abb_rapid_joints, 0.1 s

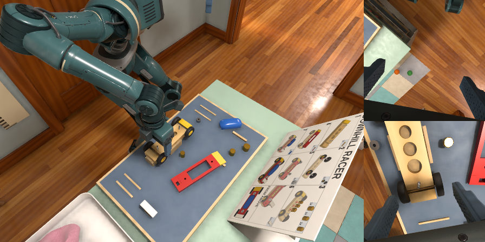R joints 22 123 -48 116 -69 59 -59, 267 -515 118, 0 0 -100, 86 -50 0, 79. L joints 110 10 -72 94 -68 109 -89, 352 -15 332, 0 0 -100, 0 100 0, 110. Torso joints 330. Base. Camera 420 -870 758, -12 58 -81, 98 20 0
T_ROB_R: MoveAbsJ [21.7,122.6,-47.6,115.7,-69.2,59.0,-59.2], vmax, fine, tool0;
T_ROB_R: g_MoveTo 79.4;
T_ROB_L: MoveAbsJ [109.7,10.4,-71.7,94.3,-67.8,109.1,-89.0], vmax, fine, tool0;
T_ROB_L: g_MoveTo 110.0;
Set_torso [330.0];
Set_base [0.0,0.0,0.0];

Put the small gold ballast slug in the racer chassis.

T_ROB_R: MoveAbsJ [16.4,117.2,-36.8,112.2,-70.6,64.5,-54.6], vmax, fine, tool0;
T_ROB_R: g_MoveTo 43.9;
Set_base [-0.1,-0.1,0.0];
